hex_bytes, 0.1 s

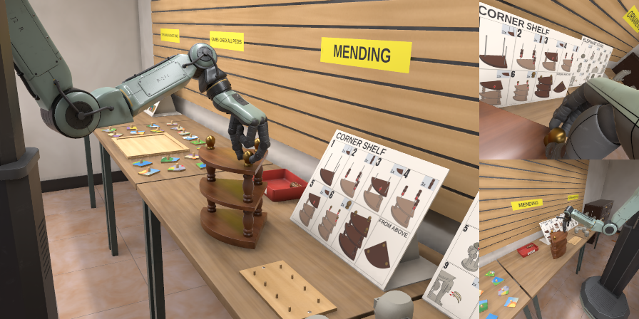R 21 327 1135, 0 100 0, 89 0 -45, 19, tips 19 36 148, 31 74 150, 8 75 149, -13 52 68. Base. Camera 576, 0 29 96, 100 0 0

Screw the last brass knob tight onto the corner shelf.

8037FE8017FE8038E7F62800800800800800800800800800800800800800800800
